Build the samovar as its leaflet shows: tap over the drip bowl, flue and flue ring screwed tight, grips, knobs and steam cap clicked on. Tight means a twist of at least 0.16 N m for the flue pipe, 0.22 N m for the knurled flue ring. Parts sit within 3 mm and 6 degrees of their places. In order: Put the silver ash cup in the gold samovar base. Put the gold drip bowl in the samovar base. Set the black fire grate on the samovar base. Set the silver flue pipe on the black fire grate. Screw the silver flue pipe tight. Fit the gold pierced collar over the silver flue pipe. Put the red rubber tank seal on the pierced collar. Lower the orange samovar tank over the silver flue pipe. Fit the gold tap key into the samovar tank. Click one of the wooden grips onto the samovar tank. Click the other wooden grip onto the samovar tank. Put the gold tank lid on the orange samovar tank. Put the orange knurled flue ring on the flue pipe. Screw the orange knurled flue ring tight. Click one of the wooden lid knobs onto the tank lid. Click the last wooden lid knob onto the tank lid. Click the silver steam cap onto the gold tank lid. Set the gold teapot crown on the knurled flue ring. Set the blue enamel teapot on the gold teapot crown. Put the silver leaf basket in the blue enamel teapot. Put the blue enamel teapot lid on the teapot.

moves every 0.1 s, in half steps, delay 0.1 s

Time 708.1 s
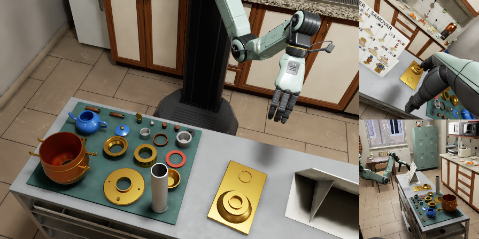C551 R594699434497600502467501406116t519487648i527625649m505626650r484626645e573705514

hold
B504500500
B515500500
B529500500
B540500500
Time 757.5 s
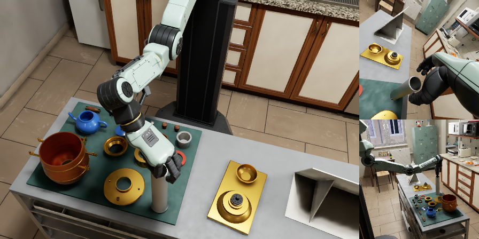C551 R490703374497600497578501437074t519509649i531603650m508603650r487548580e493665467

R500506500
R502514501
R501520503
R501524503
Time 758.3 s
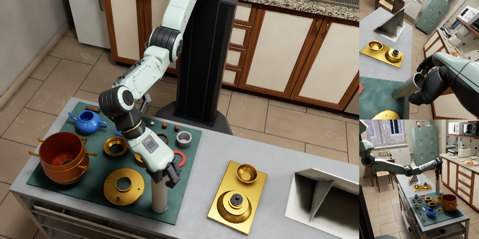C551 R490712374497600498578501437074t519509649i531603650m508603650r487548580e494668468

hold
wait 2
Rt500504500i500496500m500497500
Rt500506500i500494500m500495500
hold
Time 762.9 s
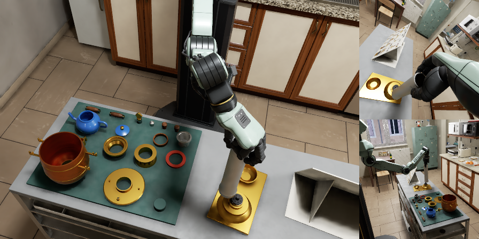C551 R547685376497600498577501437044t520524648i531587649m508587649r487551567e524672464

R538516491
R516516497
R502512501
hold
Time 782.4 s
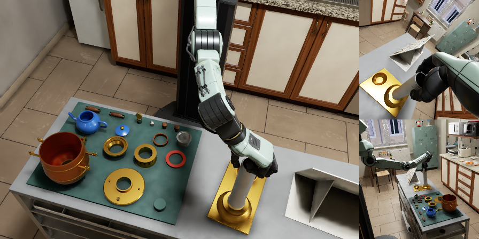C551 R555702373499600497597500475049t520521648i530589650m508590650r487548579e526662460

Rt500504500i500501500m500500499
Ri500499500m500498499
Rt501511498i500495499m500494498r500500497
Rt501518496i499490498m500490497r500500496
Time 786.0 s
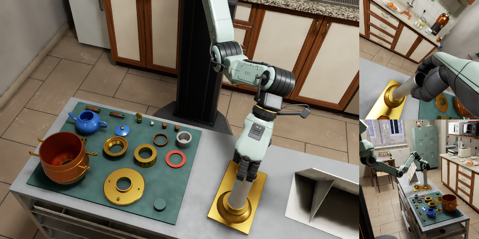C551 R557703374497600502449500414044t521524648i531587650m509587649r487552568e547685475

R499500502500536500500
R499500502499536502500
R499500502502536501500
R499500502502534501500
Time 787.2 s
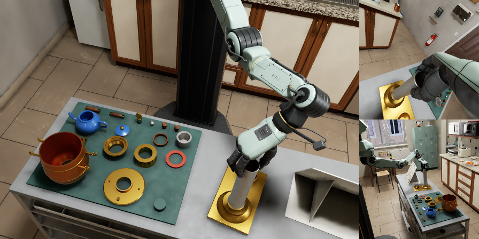C551 R558703374499600503404500472044t521524648i531587650m509587649r487552568e557664465

Ri498489498m499491498
hold
hold
Rt500510499i499495499m500496499
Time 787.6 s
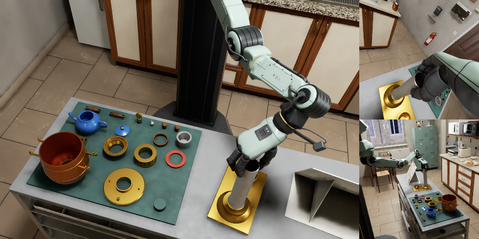C551 R558702374499600503404500473045t521523649i531587650m508587650r487552568e557662465

Rt500501500i501500500m501500500
R499500502t500499500i500501500m501501500
R499500502i500501500m500501500
Rt499500500i500501500m500501500
Rt500499500i500501500m500501500
Rt500496500i500505500m500505500r500500501
Rt499491500i499509500m500509500r500498505
Rt499490500i499510500m500511500r500499506
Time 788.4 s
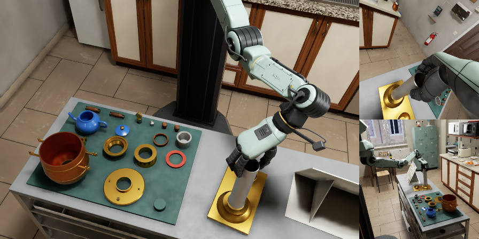C551 R558703374499600504404500473053t521519649i532592650m508591650r487552568e557663465

Rt499494500r500499506
Rr500499506
Rr500498505
Rr500498504
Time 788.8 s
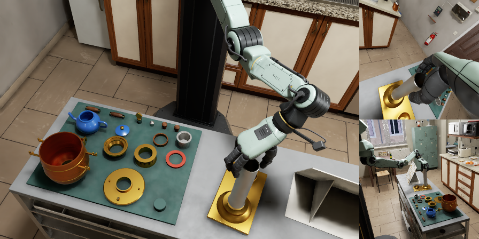C551 R558703374499600503404500473070t520512649i531600650m509600650r487550575e557663465

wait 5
R500500500
hold
hold
R500502500500486500500
R500502500500468500500
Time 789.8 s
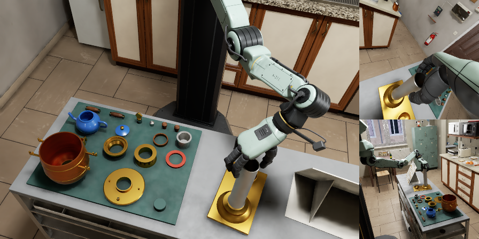C551 R558702374499600503404500472070t520512649i531600650m509601650r487548579e557665466

R499502502500456500500
R499500502500446500500
R497500501500438500500
R498500499500436500500
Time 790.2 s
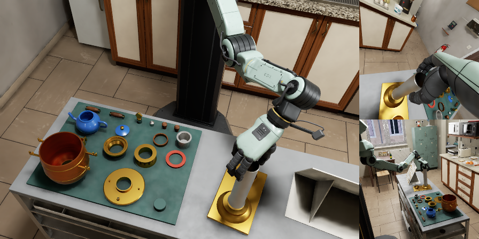C551 R558703374498600503418500443070t520512649i531600650m509601650r487548579e554675470

R500500500500434500500
R500500500500434500500
R500502500501434498500
R498502499501432498500
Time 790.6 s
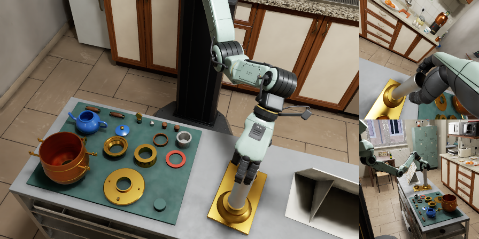C551 R557703374495600502461500408070t520512649i531600650m509601650r487548579e545687476

R498500499501432498500
R500500500501434498500
R500500500501434498500
R501500498501432498500
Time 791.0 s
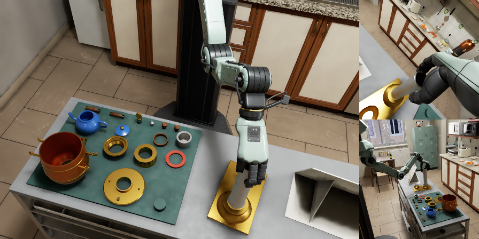C551 R556703374495600500506500400070t520512649i531600650m509601650r487548579e539689476

R501500498501432498500
R500500500501432498500
R499500502501432498500
R497498501503434499500
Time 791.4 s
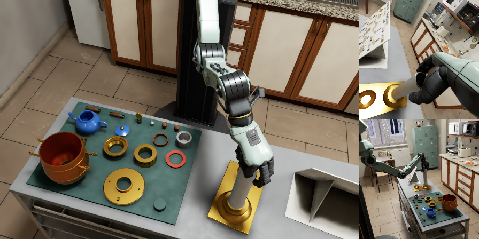C551 R556703374495600497561500421070t520512649i531600650m509601650r487548579e530682470

R498498499503436499500
R500498500503440497500
R500500500503446499500
R498500499500456500500
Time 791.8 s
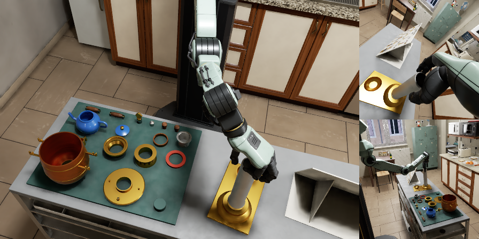C551 R556703373497600496591501458070t520512649i531600650m509601650r487548579e526668462

R500500500501472498500
R500498500501488498500
R500498500
hold
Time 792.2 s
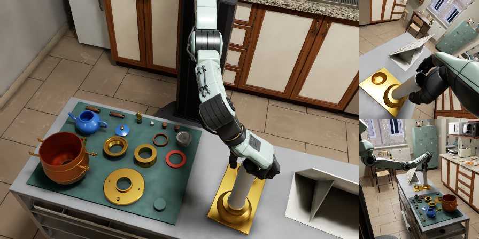C551 R555703372498600496597501475070t520512649i531600650m509601650r487548579e526662460

Rt500504500i500497500m500497500
Rt500506500i500495500m500495500
Ri500495500m500495500
Rt499504500i500495500m500495500
Rt499504500i500495500m500495500
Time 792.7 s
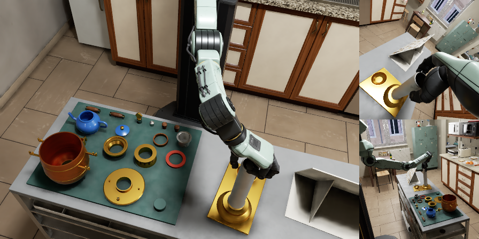C551 R556703373498600496597501475061t520517649i531596650m508596650r487548579e526662460

Ri500495500m500495500
Rt500504500i500495500m500495500
Rt500504500i500495500m500495500
Rt500504500i500495500m500495500
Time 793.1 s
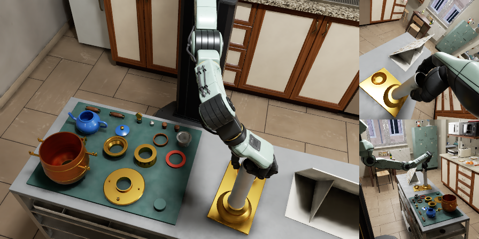C551 R556703373498600496597501475051t519520649i531590650m508590650r487548579e526662460

Rt500499500i500499500m500495500
Rt500502500i500499500m500499500
Rt501507499i500496499m500498499r500500498
Rt501513498i499494499m500496498r500500496
Rt501513498i499493499m499494498
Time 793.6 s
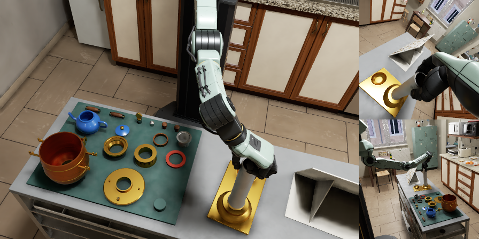C551 R556703373498600496597501475046t519522649i531587650m508587650r487548578e526662460

Rt501513498i499492499m499493498r500500496
R500498500500504500500r500500497
R500498500500510500500r500500497
R500498500500520500500r500501497
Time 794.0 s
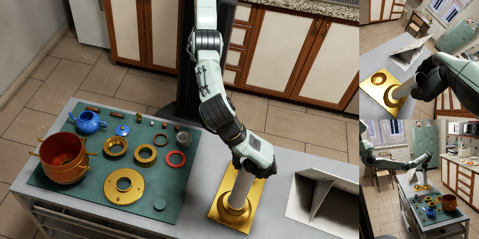C551 R556703373498600496596500472044t519523648i531587650m508586650r487548573e526664460

R500498500500528500500
R500500500500534500500r500501497
R499500502500536500500
R499498502499536502500m500495499r500501498
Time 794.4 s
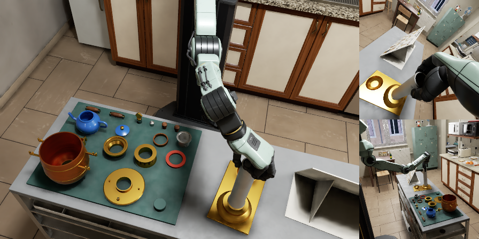C551 R556703373498600497586500449044t519523648i531587650m508586650r487550570e527674465

R499498502499536502500
R499498502500536500500t502513498r500502498
R499500502500536500500
R499500502500534500500
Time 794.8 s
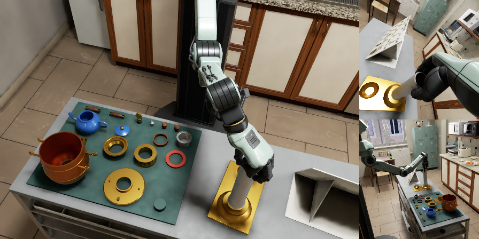C551 R556703373497600497571500430044t518523648i531587650m508586650r487551568e528680468

R500500500500534500500
R500500500502536501500
R500500500501536503500
R500500500499536502500
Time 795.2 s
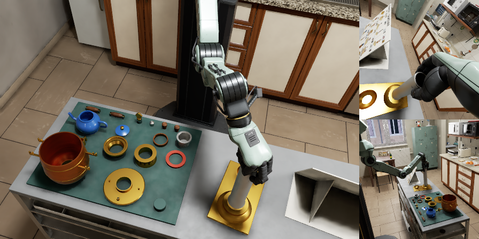C551 R556703374496600499546501411044t519523649i531587650m508586650r487552567e532685473

R499500502500536500500
R499500502500534500500
R499500502499534502500
R499500502501536503500
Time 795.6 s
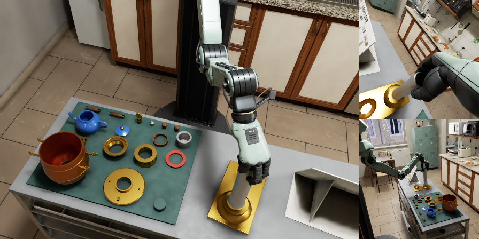C551 R556703374496600499520500402044t519523648i531587650m508586650r487552567e536688475

R502500501502536501500
R502500501500536500500
R501500503499536502500
R501500503501534503500
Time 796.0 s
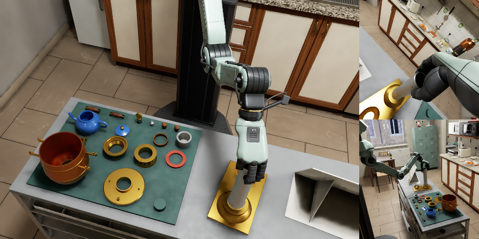C551 R556703374496600501495500400044t519523648i531587650m508586650r487552567e539689476

R502500501502534501500
R499500502500536500500
R499500502500536500500
R501500503502536501500
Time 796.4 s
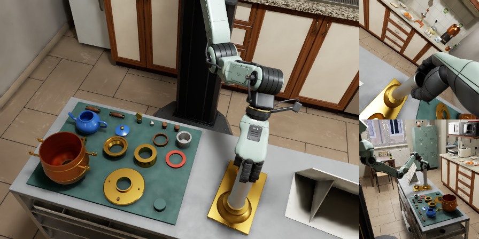C551 R557703374497600502465500406044t519523648i531587650m508586650r487552567e545687476

R501500503502536501500
R501500503502534501500
R501500503502534501500
R501500503502536501500
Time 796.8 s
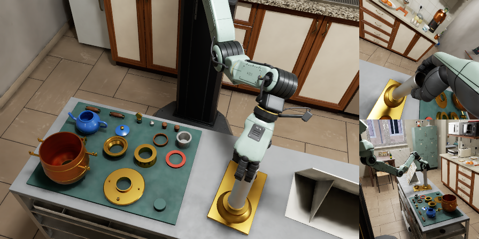C551 R557703374497600503444501417044t519523648i531587650m508586650r487552567e548684475

R501500503502536501500
R501500503500536500500
R501500503500536500500
R503500503502534501500
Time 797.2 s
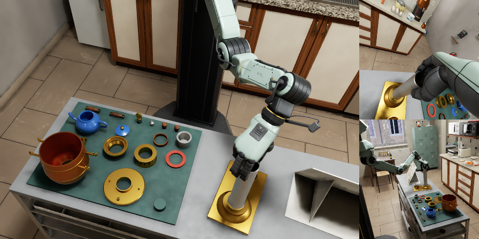C551 R557703374499600503421501439044t519524649i531587650m508586650r487552567e553677471

R502500501502534501500
R502500501502536501500
R502500501502536501500
R503500499500530500500
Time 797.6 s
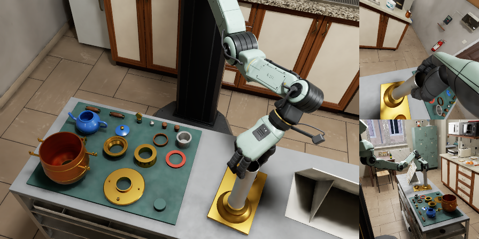C551 R558703374499600504408500460044t519524648i531587650m508586650r487552567e556670468

R500500500501520498500
R500500500501510498500
R500500500500504500500
hold
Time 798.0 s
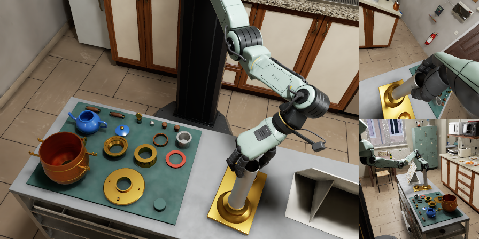C551 R558703374500600504404501473044t519524648i531587650m508586650r487552567e557662465

hold
Rt501507499i499495499m500497499
Rt500501500i500499500m500499500
Rt500499500i500501500m500501500
hold
Rt500499500i500501500m500501500
Rt500499500i500501500m500501500
Rt500495500i500505500m500505500
Rt501493500i500509500m500510500r500498505
Rt501491500i500510500m500511500r500498506
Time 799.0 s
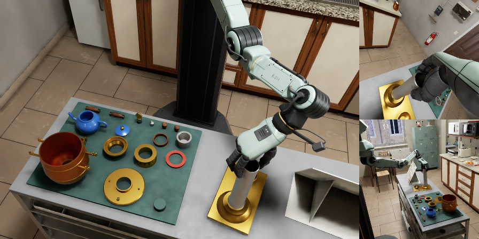C551 R558703374500600504404501473051t518521649i531590650m508589650r487552567e557662465

Rt501493500r500499506
Rt500496500r500499507
Rt500499500r500499506
Rr500499505
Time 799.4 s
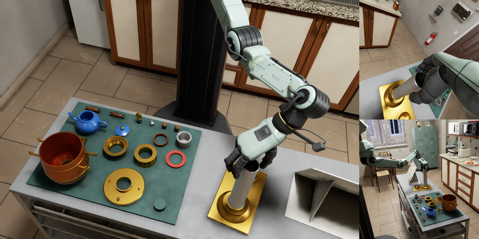C551 R558703374500600504404501473070t519511649i531600650m508600650r487549576e557662465

hold
R500500500500494500500
R500500500500480500500
R500502500500464500500
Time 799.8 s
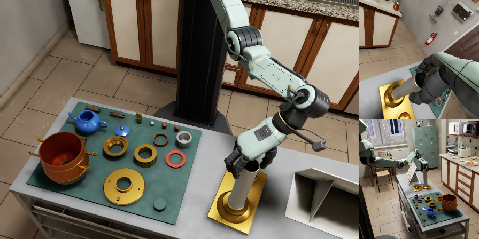C551 R558703374500600504404501471070t519512649i531600650m508600650r487549580e557663465

R499500502500452500500
R499500502500444500500
R500500500501438498500
R500500500501434498500
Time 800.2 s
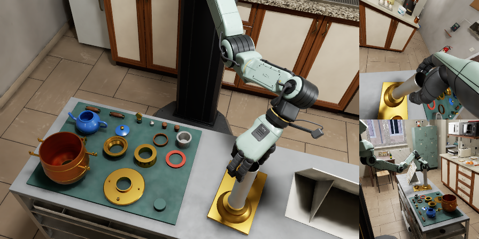C551 R558703374498600504424501435070t519512649i531600650m508600650r487549580e552679472

R498500499500432500500
R498502499500432500500
R500502500499434497500
R499502502499434497500
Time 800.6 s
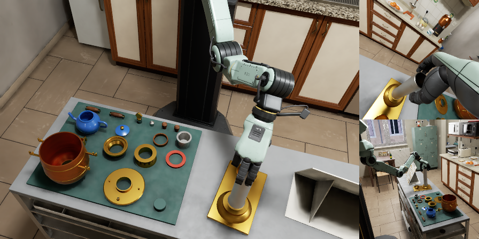C551 R557703374496600503461501408070t519512649i531600650m508600650r487549580e546686475

R499500502501432498500
R500500500501432498500
R501498498501434496500
R501498498501434496500
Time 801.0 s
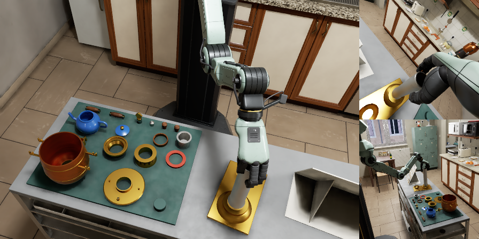C551 R556703374495600500512501401070t519512649i531600650m508600650r487549580e538689476

R500500500501432498500
R500500500501432498500
R500500500501434496500
R500500500501434496500
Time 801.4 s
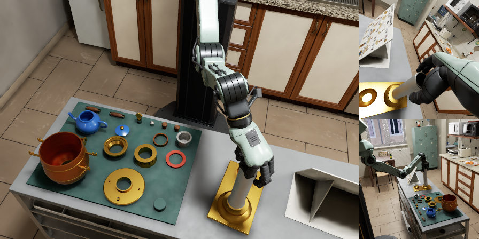C551 R556703374495600498560501420070t519512649i531600650m508600650r487549580e531683471

R497500501503436499500
R497498501503440499500
R500498500501450498500
R500500500501462498500
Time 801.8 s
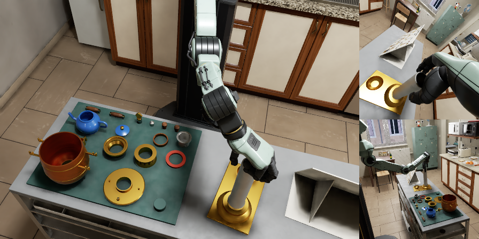C551 R555703373497600497591501458070t519512649i531600650m508600650r487549580e527670463

R499500502501478498500
hold
R500500500500500500500
Rt500501500m500499500
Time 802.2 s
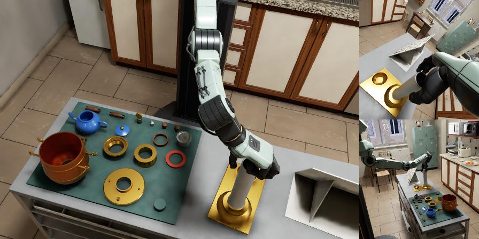C551 R555704373499600497597500476070t519512649i531600650m508600650r487549580e526662459

Rt500505500i500496500m500495500
hold
Rt500505500i500496500m501495500
Rt500504500i500495500m501495500
Rt500504500i500495500m500494500
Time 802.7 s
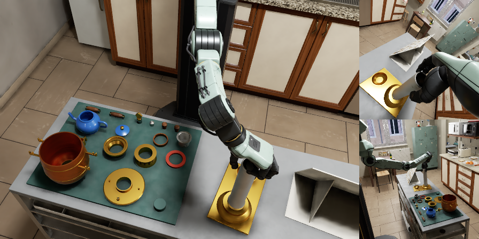C551 R555704373499600497597500475060t519517649i531596650m508595650r487549580e526662459

Rt500504500i500494500m500494500
Rt500504500i500493500m500494500
Rt500504500i500493500m500494500
Rt500504500i500493499m500499499
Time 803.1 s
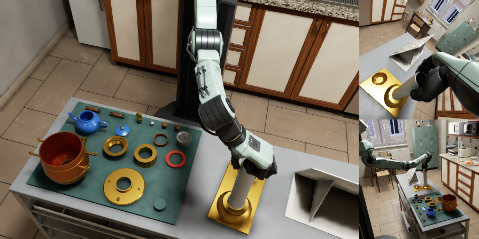C551 R556704373499600497597500475048t520521649i531588651m508588650r487549580e526662459

Rt500501500i499497499m500498499
Rt500507499i499496499m500496499r500500498
Rt501512498i499494498m500494498r500500496
Rt501513498i499493499m500493498
Rt501513498i499492499m500492498r500500496
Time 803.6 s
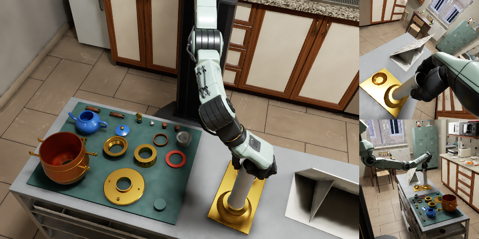C551 R556704373499600497597501475045t519523649i531587650m508586650r487549577e526662459

Rr500500497
Rr500500497
Rr500501497
hold
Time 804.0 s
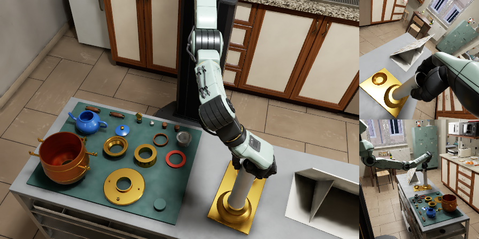C551 R556704373499600497597500475045t519523649i531586650m508586650r487549573e526662459

Rr500501497
R499498502500506500500
R500498500500514500500r500501497
R500498500500524500500
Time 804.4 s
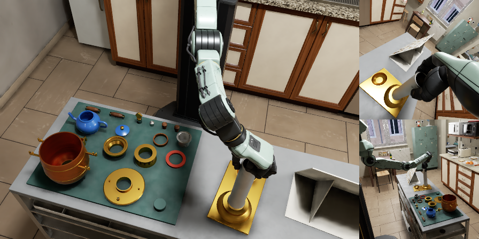C551 R556704373499600497596500474045t519523649i531586650m509586650r487550570e526663460

R498498499500532500500
R498498499500536500500m499493498r500501499
R497500501500536500500
R497500501500536500500
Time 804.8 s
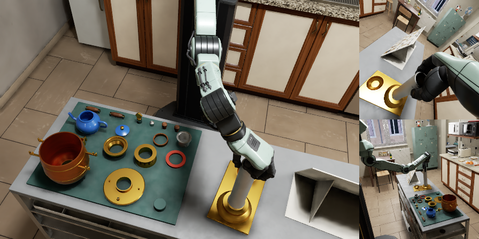C551 R556704373498600498588500453045t519523649i531586650m508586650r487551568e526672464

R499498502500536500500
R499498502499536502500
R499500502499534502500
R499500502500534500500
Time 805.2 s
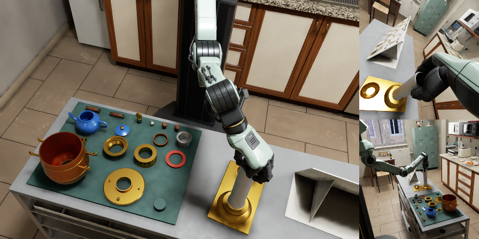C551 R556704373497600498569500428044t519523649i531586650m508586650r487552567e529682470

R499498502500536500500
R499498502500536500500
R499498502500536500500
R499498502499536502500
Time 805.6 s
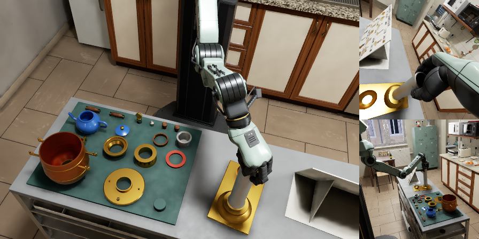C551 R556704374498600499550500413044t519523649i531586650m508586650r487552567e531686473

R499496502501536503500
R499498502502534501500
R499498502500534500500
R499496502499536502500
